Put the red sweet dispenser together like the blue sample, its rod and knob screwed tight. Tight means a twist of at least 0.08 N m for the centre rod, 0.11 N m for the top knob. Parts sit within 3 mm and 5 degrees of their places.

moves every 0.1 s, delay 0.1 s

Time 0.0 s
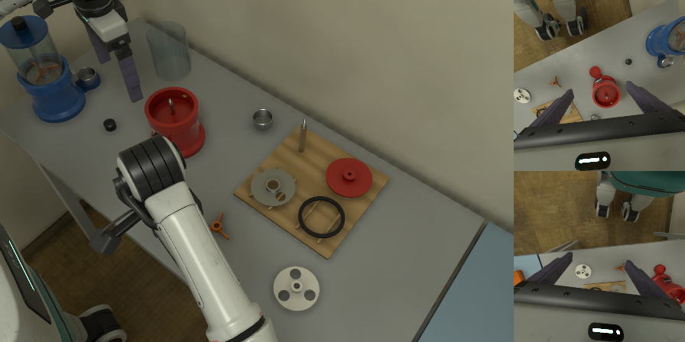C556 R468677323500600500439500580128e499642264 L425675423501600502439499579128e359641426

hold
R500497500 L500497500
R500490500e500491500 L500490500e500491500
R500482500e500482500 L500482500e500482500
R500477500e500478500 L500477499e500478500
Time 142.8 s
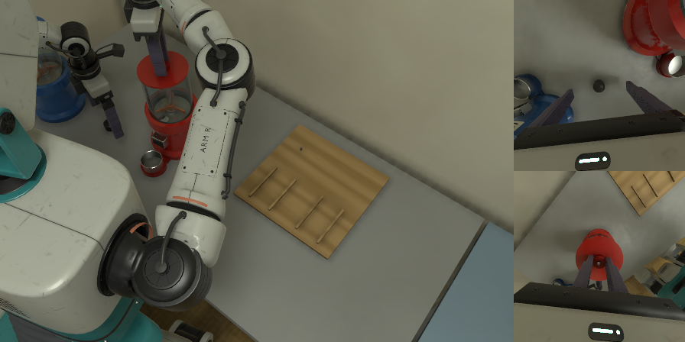C556 R444687443500600499500499400030e485629381 L398741453499600498560499420128e334641427

hold
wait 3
L500505500500500500460
L500511500500500500460
L500514501500500500460
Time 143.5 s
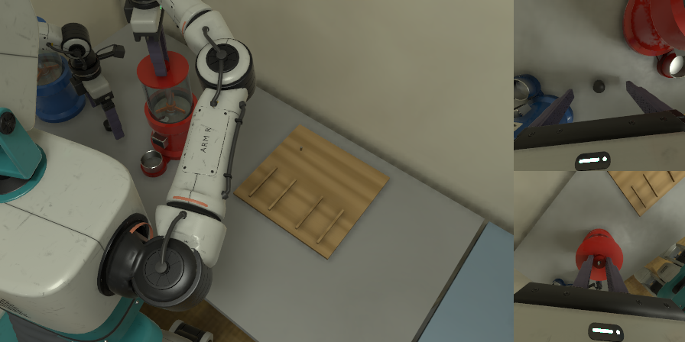C556 R444687443500600499500499400030e486629381 L398742453499600498560499420128e335641427

L500514501500500500460
L500511500500500500460
L500507500500500500466
hold
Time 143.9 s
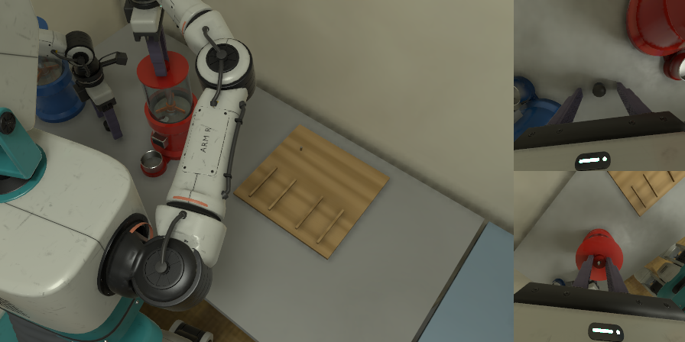C556 R444687443500600499500499400030e485629381 L398747454499600498560499420073e336644427

L500501500
hold
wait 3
R500500500501500501520 L500500500500500500460
L500500500500500500460
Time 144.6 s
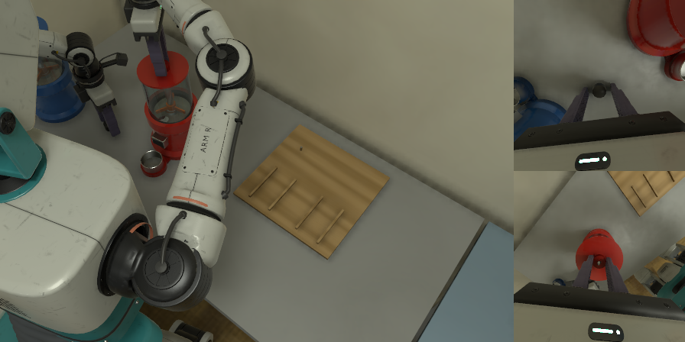C556 R444687443500600499500499400030e486629381 L398748454499600498560499420054e336645428

R500500500500500500500 L500500500500500500460
L500500500500500500460
L500500500500500500469
hold
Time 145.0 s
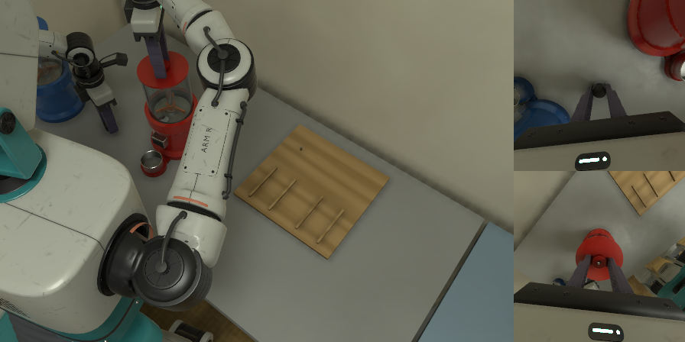C556 R444687442500600500500500400050e486629381 L398748454499600498560499420031e336645428

R501497500 L500497500
R501492500 L500491500
R506487498 L500480500500498500500
R514483494 L501468499500495500500
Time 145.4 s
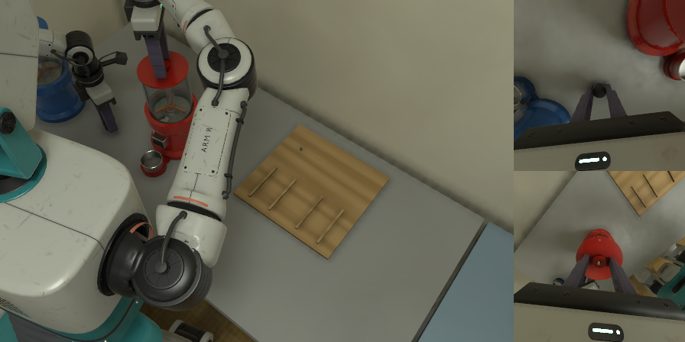C556 R445685443500600500500500400050e486628381 L398746454499600498560499420031e336644427

R525481489 L502459500500487500500
R536482484 L504452503500475500500e497476496
R544485482 L507451504500467500500e503475496
R546487480 L512452506499463501500e509477498
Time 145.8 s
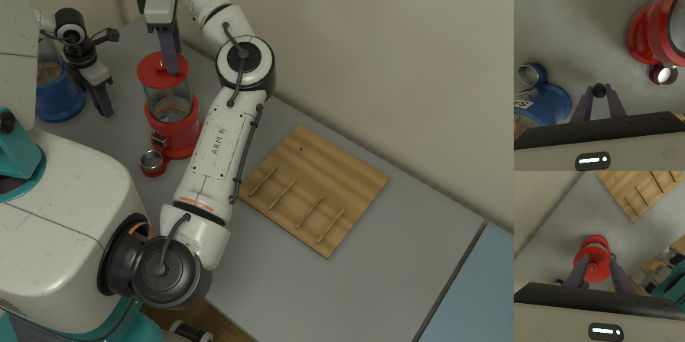C556 R455677438500600500500500400050e496625377 L399729454500600499576499435031e333636425

R545490479 L515454507499462501500e513479499
R545491481e533493476 L517455508500462500500e516478499
R545494482e529492475 L518457509500462500500
R545493483e527495475 L521457510500462500500
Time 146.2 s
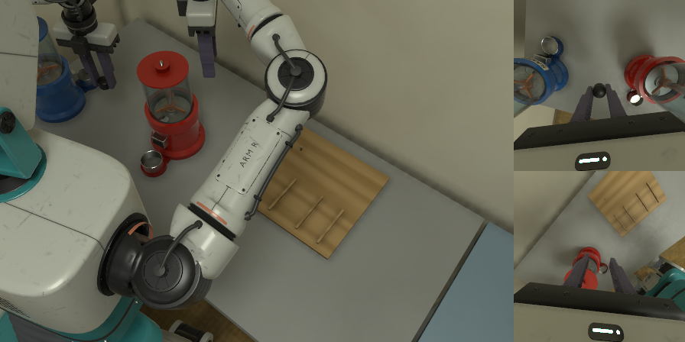C556 R475673429499600501500501400050e513623367 L404708458501600498599499487031e338626425

R542494484e523499478 L525459510500463500500
R535495485e518499480 L527461508500463500500
R526496488e512495484 L529463504500462500500
R516496492e506493489 L532466499500462500500
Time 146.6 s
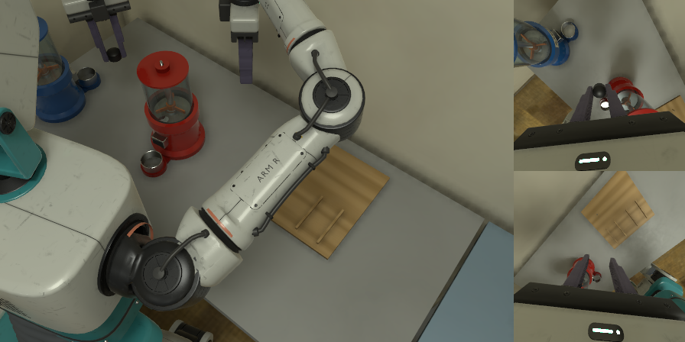C556 R493670422499600500500500400050e524621356 L414690462502600499590499543031e349617424

R508498496e502495494 L535471492500462500500
L537475485500462500500
L536481477500464500500
L535489470500467500500
